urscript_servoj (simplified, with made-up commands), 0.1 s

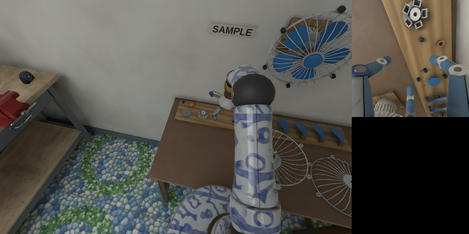R joints -13 50 -13 78 10 51 46, 625 39 863, 3 -3 -100, 67 -74 4, 92, tips 0 -54 146, 47 27 147, -47 27 146. Torso joints 530. Base. Camera 14 168 1548, 61 14 -78, 23 -97 0
servoj([-0.2227, 0.8754, -0.2255, 1.3599, 0.1793, 0.8957, 0.8058])
rq_move(90)
set_thumb([0.000, -0.054, 0.146])
set_index([0.047, 0.027, 0.147])
set_middle([-0.047, 0.027, 0.146])
set_torso([0.530])
set_base([0.000, 0.000, 0.0000])

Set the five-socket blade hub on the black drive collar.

servoj([-0.2713, 1.0028, -0.2098, 1.1826, 0.1903, 0.9521, 0.8736])
rq_move(89)
set_middle([-0.047, 0.028, 0.146])
set_base([0.000, 0.000, -0.0001])
